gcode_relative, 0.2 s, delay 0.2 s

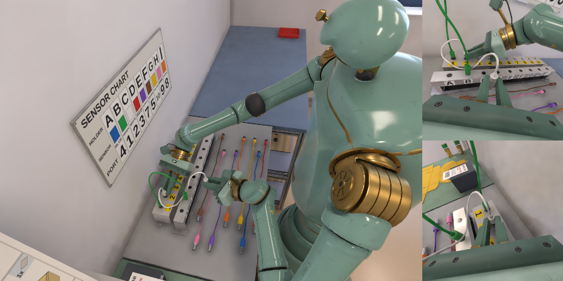R 576 117 81, 21 79 -58, 97 -26 0, 12. L 430 79 117, 85 -32 -42, -35 -94 0, 14. Base. Camera 269 549 836, 20 -67 -72, -97 -24 -5

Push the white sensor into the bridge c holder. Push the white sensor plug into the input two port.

T1 G91 G1 X0.0 Y0.0 Z1.0 A0.0 B0.0 C0.0 S0.0
T2 G91 G1 X0.0 Y0.0 Z0.0 A0.0 B0.0 C0.0 S0.3
